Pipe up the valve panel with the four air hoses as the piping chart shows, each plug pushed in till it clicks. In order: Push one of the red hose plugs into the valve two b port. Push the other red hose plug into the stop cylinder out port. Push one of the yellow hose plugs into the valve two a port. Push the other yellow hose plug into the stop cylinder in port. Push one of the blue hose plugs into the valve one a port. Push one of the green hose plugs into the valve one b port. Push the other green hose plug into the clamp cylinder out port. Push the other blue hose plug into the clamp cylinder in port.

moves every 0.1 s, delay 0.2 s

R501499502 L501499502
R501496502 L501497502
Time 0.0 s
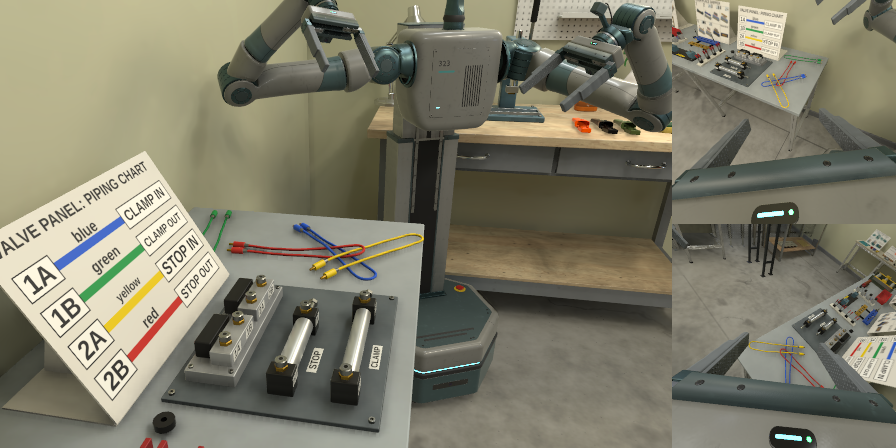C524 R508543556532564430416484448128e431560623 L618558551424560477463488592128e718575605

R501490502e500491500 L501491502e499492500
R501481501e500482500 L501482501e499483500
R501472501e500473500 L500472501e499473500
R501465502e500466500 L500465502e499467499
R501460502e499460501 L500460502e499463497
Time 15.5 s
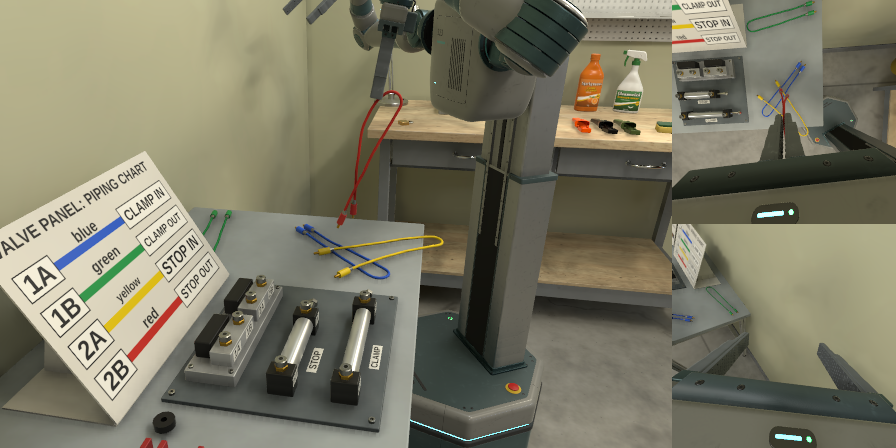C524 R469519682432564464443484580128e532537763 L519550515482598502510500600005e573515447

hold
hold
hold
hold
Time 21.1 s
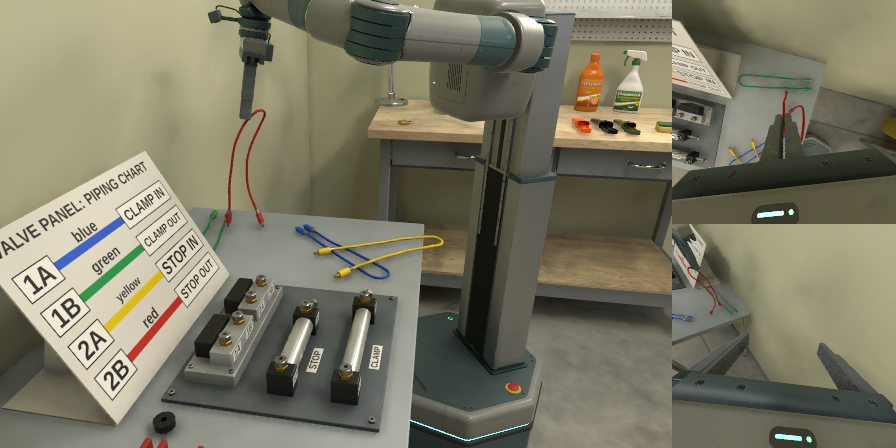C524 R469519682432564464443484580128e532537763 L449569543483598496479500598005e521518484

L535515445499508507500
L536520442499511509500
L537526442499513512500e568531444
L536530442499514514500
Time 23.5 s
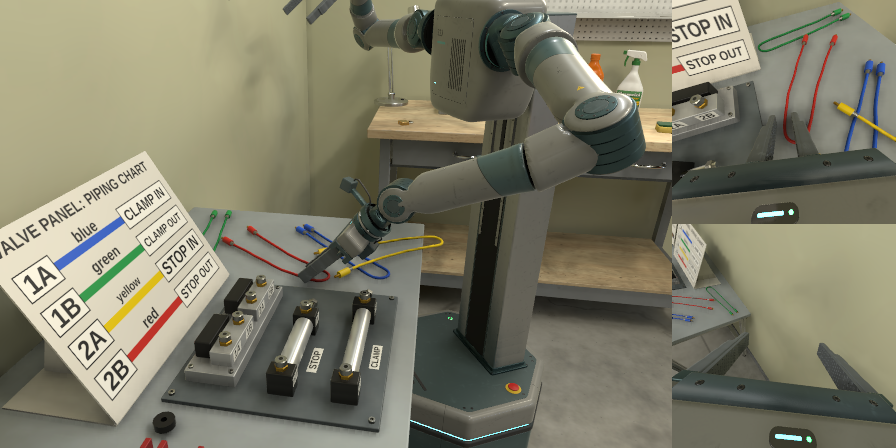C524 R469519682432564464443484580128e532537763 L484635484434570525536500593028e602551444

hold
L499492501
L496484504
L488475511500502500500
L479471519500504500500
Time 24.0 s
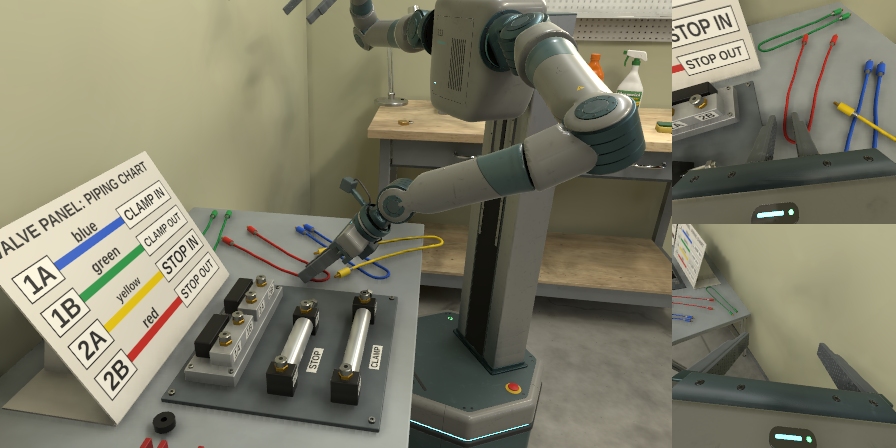C524 R469519682432564464443484580128e532537763 L483633484434571525536500593028e602550444

L467470529500508500500e466497502
L458470537500510501500e454500505
L451474543500511501500e446502508
L448478546501512501500
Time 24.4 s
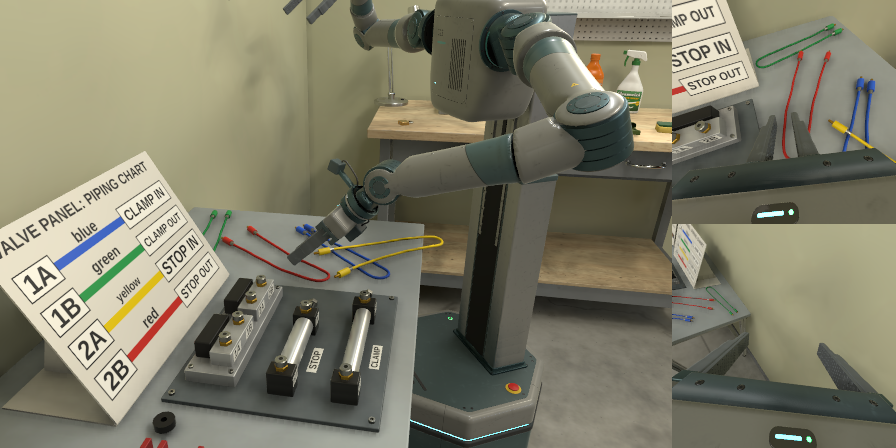C524 R469519682432564464443484580128e532537763 L475625491435570530541500591028e594549444

L446483547501511501500
L445487548501511502500
L446494548501512502500
L448500546501512502500
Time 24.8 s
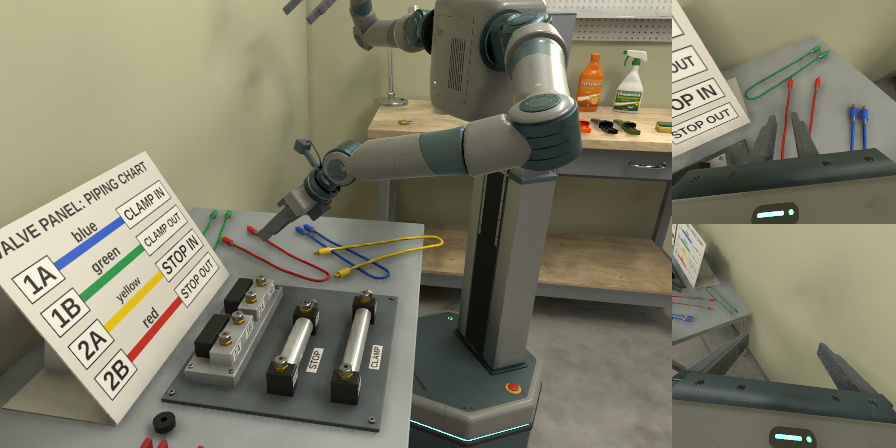C524 R469519682432564464443484580128e532537763 L458619506439570538552499585028e575551449

L454507540501512502500
L463512533501510502500
L475516523501507502500
L486516514
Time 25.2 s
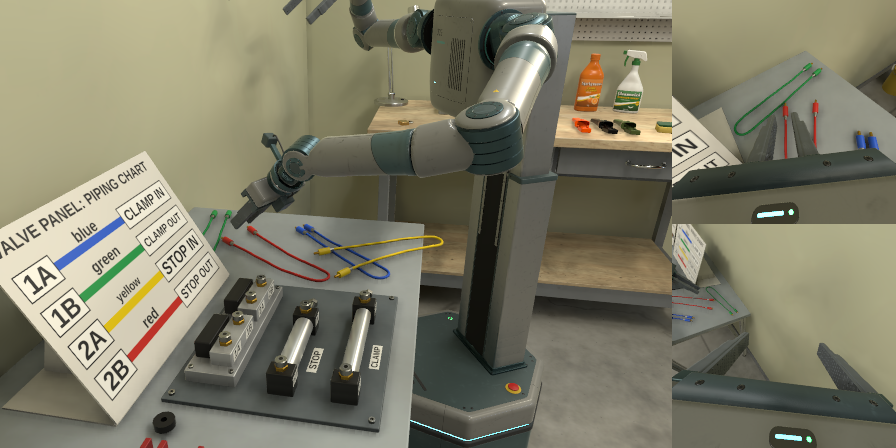C524 R469519682432564464443484580128e532537763 L443621519443568546563499578028e558557457

L494512506500502501500
L498507502
hold
hold
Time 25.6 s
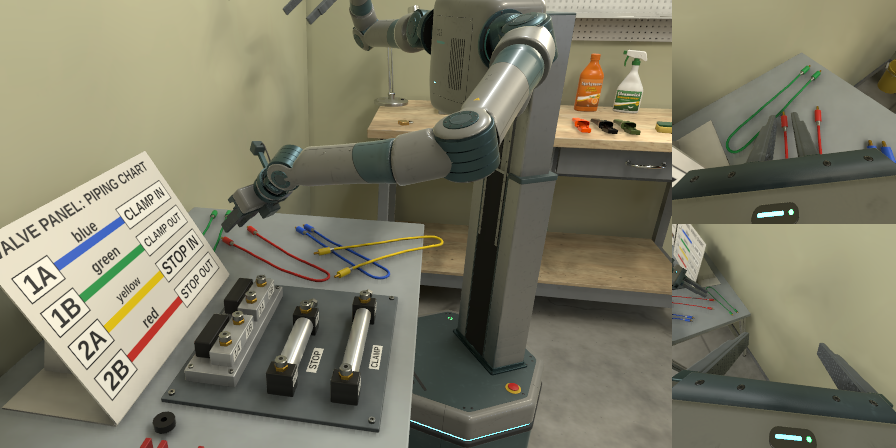C524 R469519682432564464443484580128e532537763 L439625523445567549566500575028e554560461

hold
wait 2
L499507502500501501493
L496514504500502501500e492509508
L493522507e488515513
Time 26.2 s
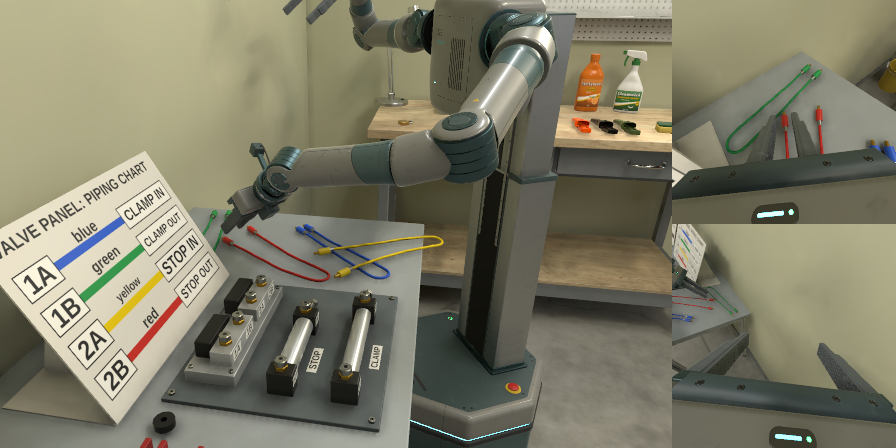C524 R469519682432564464443484580128e532537763 L439626523444567549566500575028e554561461

L491524508500502500500e488514514
L493522507
L495515505
L498509503
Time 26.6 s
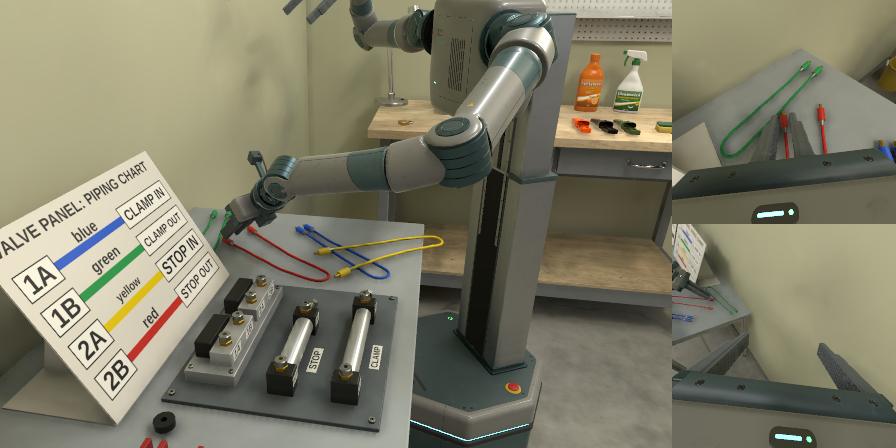C524 R469519682432564464443484580128e532537763 L436632525445567550568500574021e550565465

L499505502
hold
hold
hold
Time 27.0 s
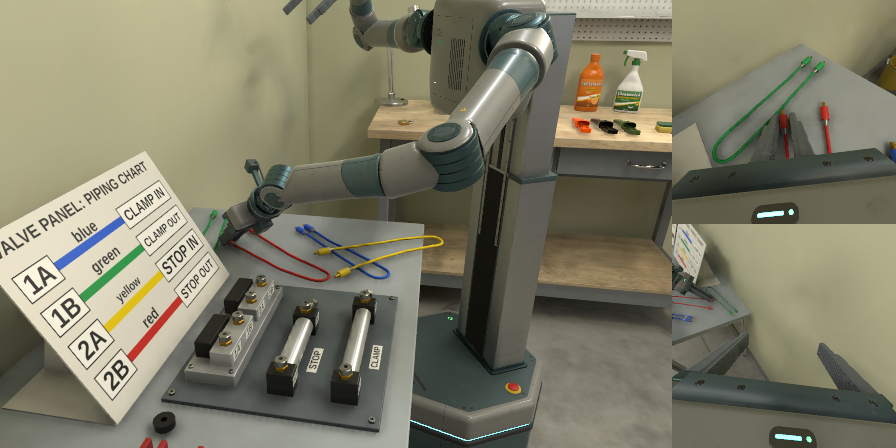C524 R469519682432564464443484580128e532537763 L435635526446567550568500573021e549566466

L501499499500500500479
hold
hold
hold
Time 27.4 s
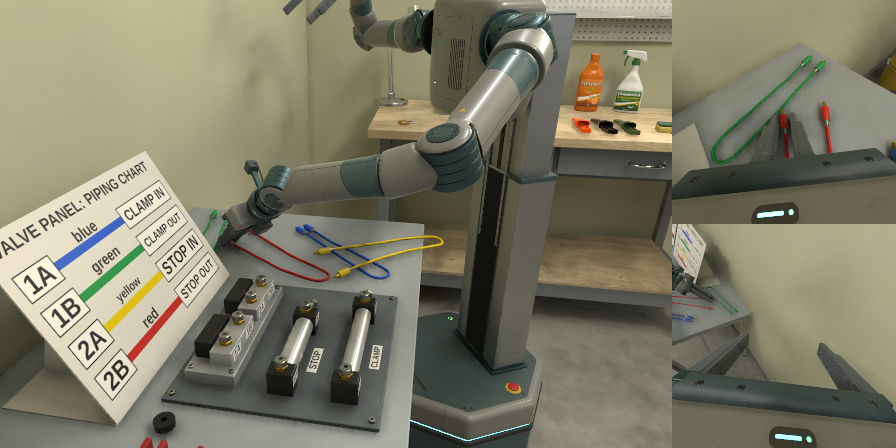C524 R469519682432564464443484580128e532537763 L435636526446567550568500573013e549567466

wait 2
L502499500
L503495500
L506488500
L513478500499500501500
L522470499497501502500
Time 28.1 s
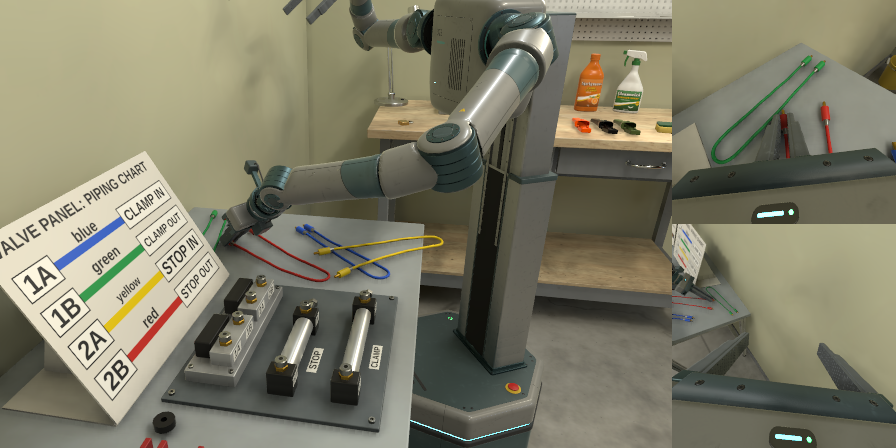C524 R469519682432564464443484580128e532537763 L435635526446567550568500573013e550566466

L533463497492504505500
L543458494486507508500
L550456491480510510500
L554455488475513512500
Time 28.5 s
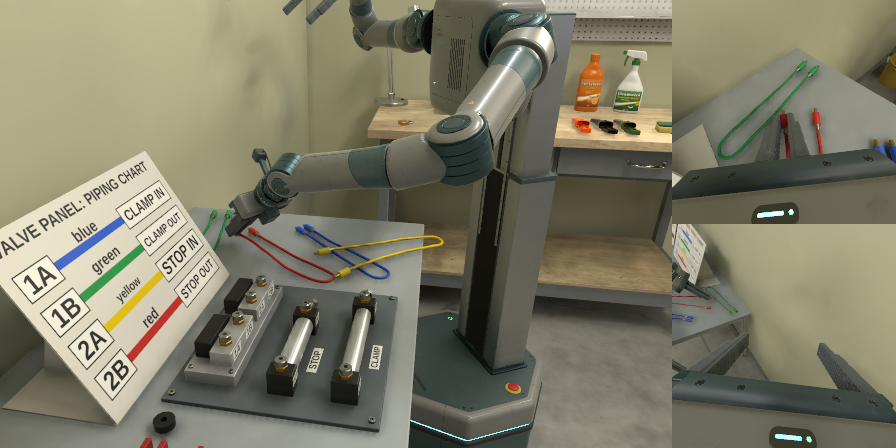C524 R469519682432564464443484580128e532537763 L442627525444568548569506572013e556558458

L554456483472514512500
L552458478470515512500
L548461473470515510500
L544463468469515509500e537466483
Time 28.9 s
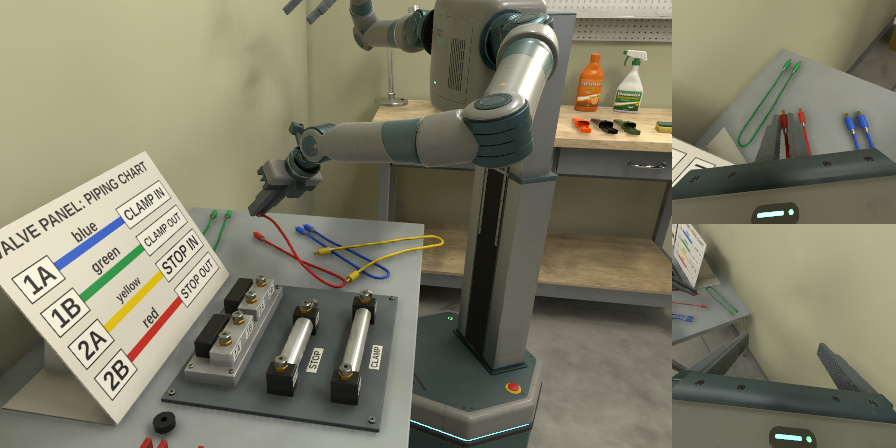C524 R469519682432564464443484580128e532537763 L457613521441572537575533558013e569548450

L539466463469516508500
L534469459468516507500
L527473455468516505500
L521477453468516504500
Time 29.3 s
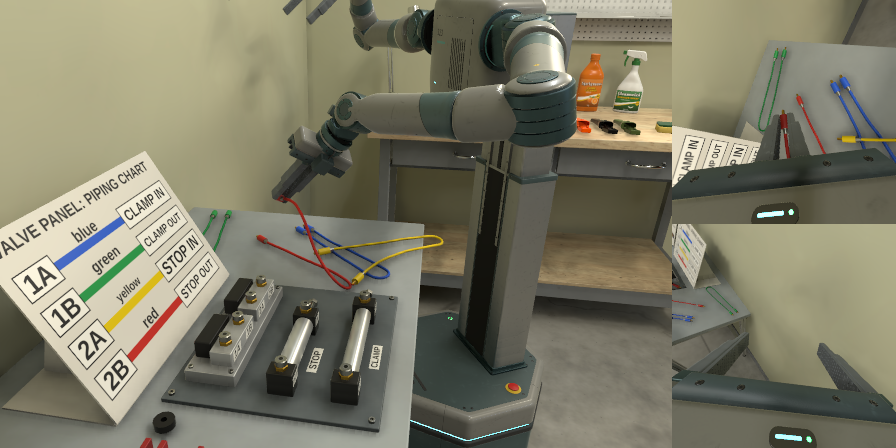C524 R469519682432564464443484580128e532537763 L471602512437574522577556531013e581538445

L514481450468516503500
L509484449468516502500
L503488448468516501500
L498491447468515500500
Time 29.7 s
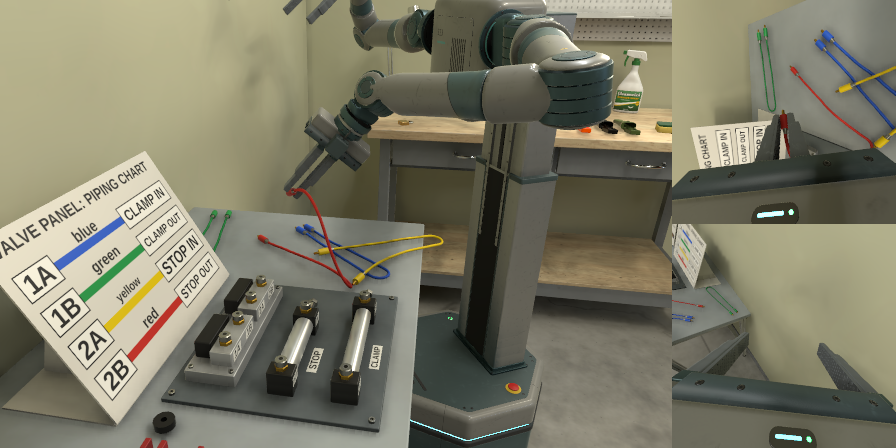C524 R469519682432564464443484580128e532537763 L477595497436576508576565496013e589533443

L494495449468515498500e500490499
L491499451468515497500e494490500
L489503453467515496500e488493502
L487506456467516495500
